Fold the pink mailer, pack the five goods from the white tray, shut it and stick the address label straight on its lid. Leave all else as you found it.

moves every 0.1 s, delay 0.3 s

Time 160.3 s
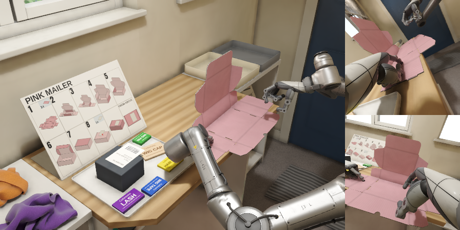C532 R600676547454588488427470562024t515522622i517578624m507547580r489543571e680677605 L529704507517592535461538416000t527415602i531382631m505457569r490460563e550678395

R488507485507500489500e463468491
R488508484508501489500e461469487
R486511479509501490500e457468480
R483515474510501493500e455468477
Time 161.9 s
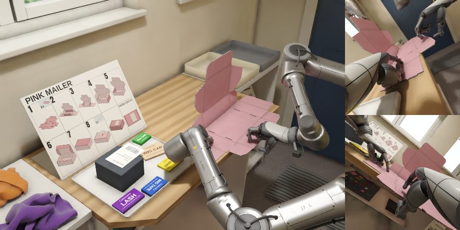C532 R580699515454583533433444548024t515522622i517578624m507547580r489543571e620629560 L529704507517592535461538416000t527415601i531381631m505457569r490460563e550678395

hold
R501500500
hold
Li497526506
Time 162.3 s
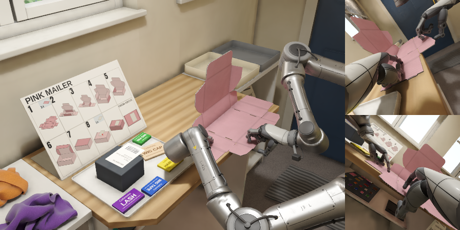C532 R580700515454582534433443548024t515522622i517578624m507547580r489543571e619628558 L529704507517592535461538416000t527415602i531381631m505457569r490460563e550678395

hold
R501500501
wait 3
R493499504e501490498 Lt500502501
R487499509e502482496
R487498510500501501500e503482497
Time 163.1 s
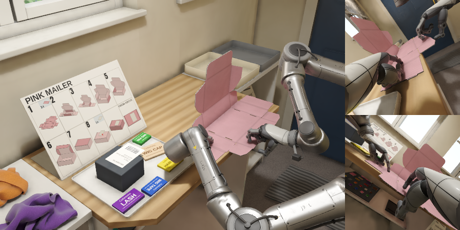C532 R580700515454582534433443548024t515522622i517578624m507547580r489543571e619628558 L529704507517592535461538416000t527415602i531381631m505457569r490460563e550678395

R490497508e503486498
R494493504499500499500e504485499
R498490502498500498500e505481500
R498486502497500497500e508475499
